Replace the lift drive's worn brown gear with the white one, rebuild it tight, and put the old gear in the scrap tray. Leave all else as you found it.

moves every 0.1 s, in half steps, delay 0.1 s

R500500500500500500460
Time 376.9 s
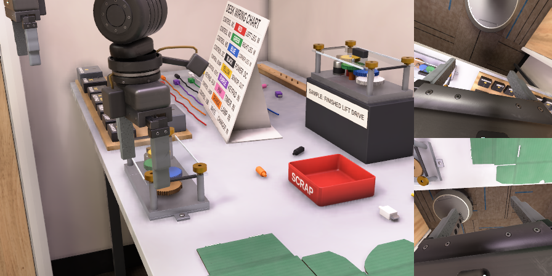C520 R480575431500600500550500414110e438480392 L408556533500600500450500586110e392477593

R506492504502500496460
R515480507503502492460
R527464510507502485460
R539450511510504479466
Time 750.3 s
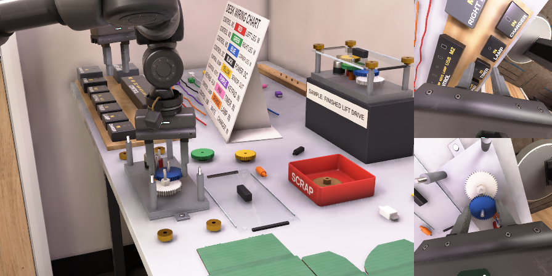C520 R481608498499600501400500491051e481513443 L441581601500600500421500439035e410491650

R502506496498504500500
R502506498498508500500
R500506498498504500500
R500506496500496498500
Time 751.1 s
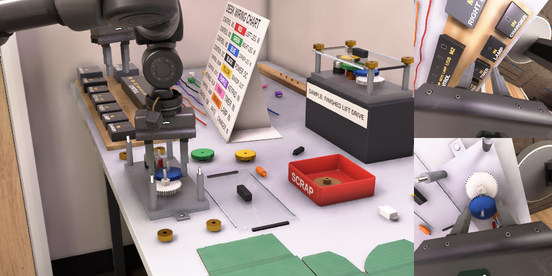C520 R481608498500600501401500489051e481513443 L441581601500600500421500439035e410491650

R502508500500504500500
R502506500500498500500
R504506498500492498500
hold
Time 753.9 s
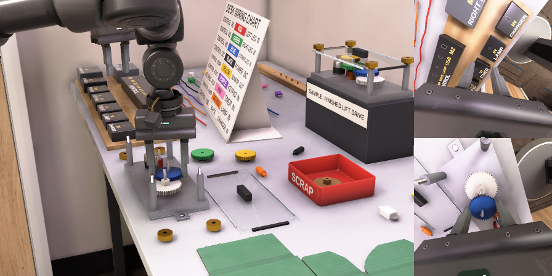C520 R481608498499600501400499492051e481514442 L441581601500600500421500439035e410491650

hold
R500506494498502500500
R500508494498508500500
R498508494
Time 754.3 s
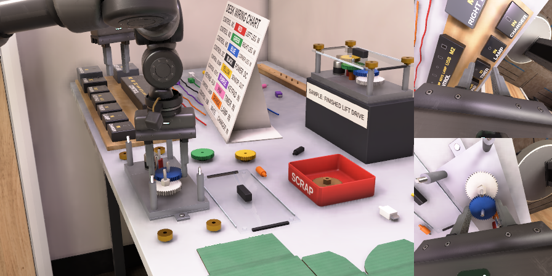C520 R481608498500600501401500490051e481514442 L441581601500600500421500439035e410491650

R498506496498500498500
R498506498498494500500
hold
R498508498
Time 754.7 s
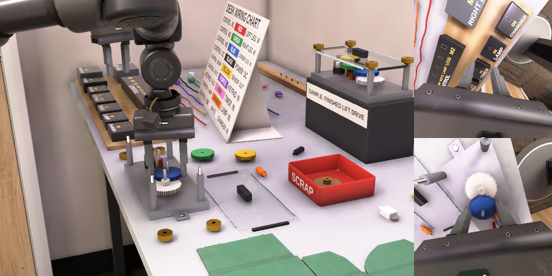C520 R480608498501600501400501490051e481514442 L441581601500600500421500439035e410491650

R498506500498504500500
R500506502498506500500
R500506504
R502506504500496500500
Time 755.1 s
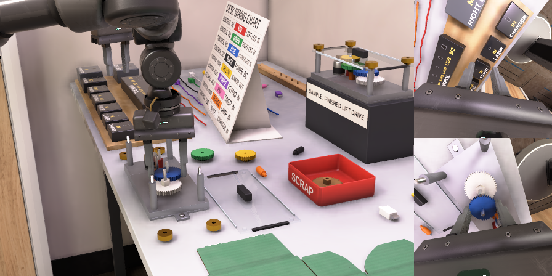C520 R480608498500600500400500492051e481513443 L441581601500600500421500439035e410491650

R504506502500492500500
R504506502500496500500
R504506502500504500500
R506506500502508500500
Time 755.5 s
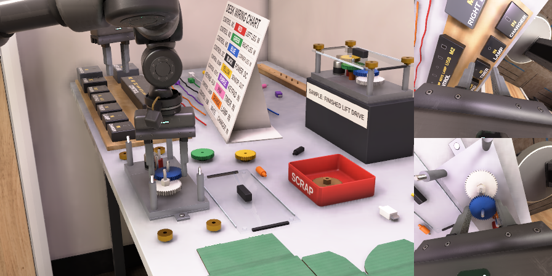C520 R481608499500600500401500489051e481514444 L441581601500600500421500439035e410491650

R508506499
R508506497502498498500
R510506497500492498500
hold
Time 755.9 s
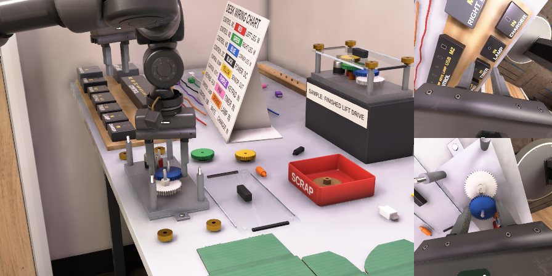C520 R481608499499600501400499491051e481514443 L441581601500600500421500439035e410491650

R510506495500502498500
R510506495500508496500
R510506495
R502502500500500500500
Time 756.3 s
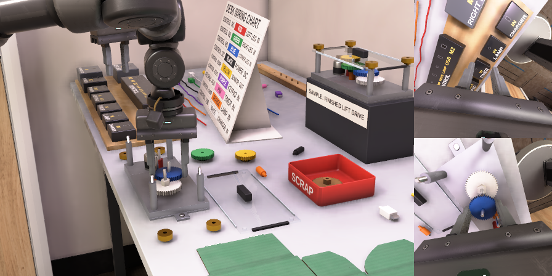C520 R481608498498600501400498491051e481514443 L441581601500600500421500439035e410491650

hold
R502502500500498500500
hold
hold
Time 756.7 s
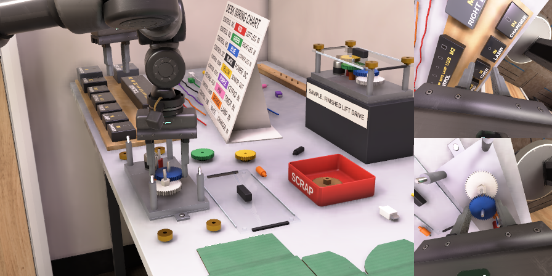C520 R481608498498600501400498490051e481514442 L441581601500600500421500439035e410491650

R500500500500500500500
hold
hold
hold
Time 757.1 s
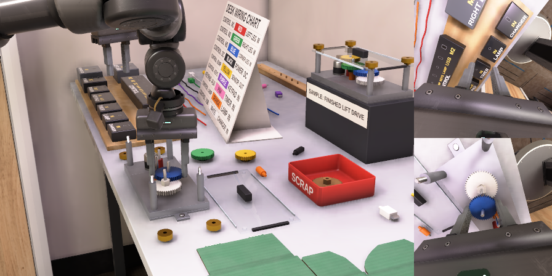C520 R481608498497600501400498490051e481514442 L441581601500600500421500439035e410491650

R500500500500500500515
R500500500500500500514
hold
hold
R500500500
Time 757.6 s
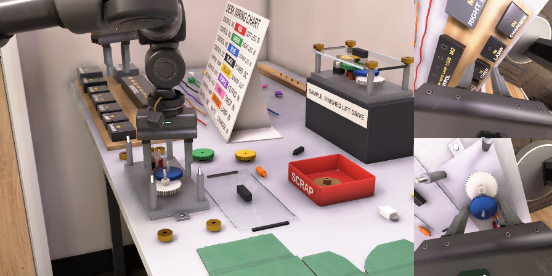C520 R481608498497600501400498490065e481514442 L441581601500600500421500439035e410491650

R502492500500500498500
R502478500500502494500
R502458504
R503444508498498498503e489444511
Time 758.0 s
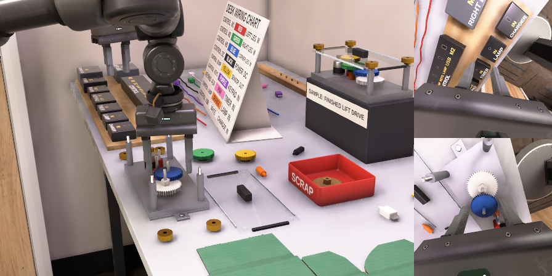C520 R481605498500600501400500491065e481513442 L441581601500600500421500439035e410491650

R508440519498494498500e488434523
R513448533500492500500e493448533
R518468549500490500495
R523488558500488500500
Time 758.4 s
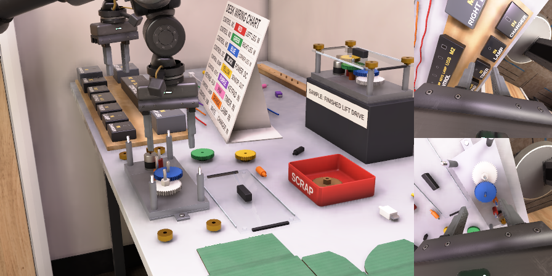C520 R483593504501600500401501487068e479502446 L441581601500600500421500439035e410491650

R525502564500488500500
R525506566500488500500
R523506566500488500500
R521506569500488500500
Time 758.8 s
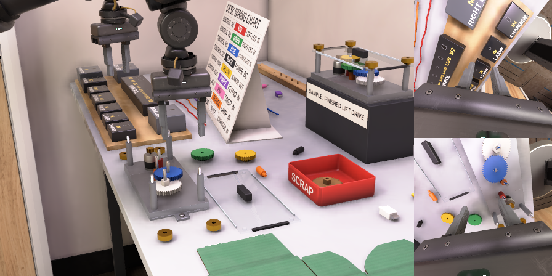C520 R489594518500600500403500477063e481501462 L441581601500600500421500439035e410490650

R523504568500488500500
R523506564500488500500
R523514560500490498500
R518526555502492498500
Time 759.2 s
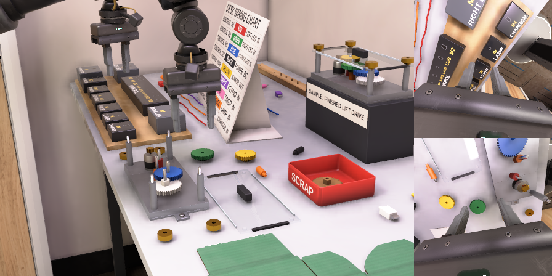C520 R493595530500600500405500470063e481503473 L441581601500600500421500439035e410490650

R515542543502492500500
R512558529
R509558515
R504548506500498498500
